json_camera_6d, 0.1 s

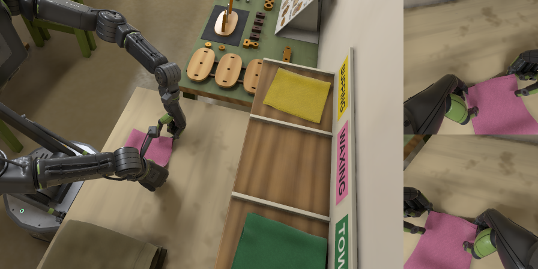R -159 106 975, -33 -3 94, 79 53 30, 13, tips 15 27 124, 15 67 125, 6 44 72, -10 41 63, -21 40 57. L -130 9 1044, -58 69 43, -81 -46 -35, 14, tips 15 -27 124, 15 -67 125, 6 -44 71, -10 -41 62, -21 -40 57. Base. Camera 896, 4 -57 -82
{"right": {"position": [-0.159, 0.106, 0.975], "rotation": [0.512, -0.845, 0.155, 0.792, 0.534, 0.296], "gripper": 0.013, "thumb": [0.015, 0.027, 0.124], "index": [0.015, 0.067, 0.125], "middle": [0.006, 0.044, 0.072], "ring": [-0.010, 0.041, 0.063], "little": [-0.021, 0.040, 0.057]}, "left": {"position": [-0.130, 0.009, 1.044], "rotation": [0.042, 0.549, -0.835, -0.815, -0.465, -0.347], "gripper": 0.014, "thumb": [0.015, -0.027, 0.124], "index": [0.015, -0.067, 0.125], "middle": [0.006, -0.044, 0.071], "ring": [-0.010, -0.041, 0.062], "little": [-0.021, -0.040, 0.057]}, "base": [0.000, 0.000, 0.000]}

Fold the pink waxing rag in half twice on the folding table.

{"right": {"position": [-0.156, 0.108, 0.970], "rotation": [0.506, -0.848, 0.159, 0.801, 0.530, 0.279], "gripper": 0.016, "thumb": [0.015, 0.025, 0.124], "index": [0.015, 0.069, 0.125], "middle": [0.006, 0.043, 0.074], "ring": [-0.010, 0.041, 0.065], "little": [-0.021, 0.040, 0.059]}, "left": {"position": [-0.126, 0.008, 1.042], "rotation": [0.035, 0.545, -0.838, -0.826, -0.456, -0.331], "gripper": 0.015, "thumb": [0.015, -0.025, 0.124], "index": [0.015, -0.068, 0.125], "middle": [0.006, -0.044, 0.073], "ring": [-0.010, -0.041, 0.064], "little": [-0.021, -0.039, 0.059]}, "base": [0.000, 0.000, 0.000]}
